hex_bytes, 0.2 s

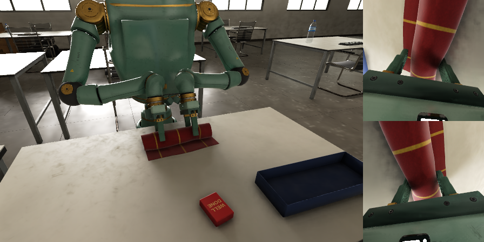R -81 429 647, 14 89 -43, 28 -45 -85, 56. L 42 430 685, 14 89 -43, -28 45 85, 67. Base. Camera 461, 0 48 87, 100 0 0

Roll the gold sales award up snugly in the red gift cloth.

8008008008008008008488017FC7FB8008008006AA800800800
